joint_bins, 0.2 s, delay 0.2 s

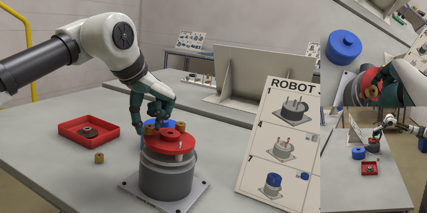R joints 23 62 89 53 -73 14, 494 -584 154, 1 0 -100, 97 -26 1, 17, tips 14 25 124, 15 70 126, 7 44 65, -10 42 58, -21 41 52. Torso joints 337. Base. Camera 80 -902 387, 77 54 -33, 60 -80 8

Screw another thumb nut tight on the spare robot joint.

138 129 114 155 126 79 47 128 128 128 128 128 128 128 128 128 128 128 128 128 128 128 128 128 128 128
